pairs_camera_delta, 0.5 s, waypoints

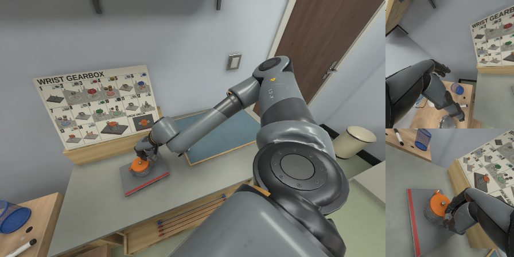R -192 128 584, 0 70 71, -95 -21 21, 16, tips 18 29 123, 25 61 125, 6 62 125, -13 41 59. L -438 32 202, 0 71 71, 88 33 -34, 96, tips 17 13 122, 29 -106 123, 6 -107 125, -18 -107 121. Base. Head -38 45. Camera 597, 0 -71 -71

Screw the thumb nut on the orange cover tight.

R: position x=+0 y=-1 z=+1 rotation rx=-0.4 ry=+19.5 rz=+19.8 grip=-16 thumb thumb_x=+3 thumb_y=+29 thumb_z=-12 index index_x=-1 index_y=-17 index_z=-7 middle middle_x=+0 middle_y=-16 middle_z=-8 ring ring_x=+0 ring_y=+1 ring_z=-2 | L: position x=+0 y=+0 z=+0 rotation rx=+0.0 ry=+0.1 rz=+0.1 | base forward=+0 left=+0 turn_left=+0.0
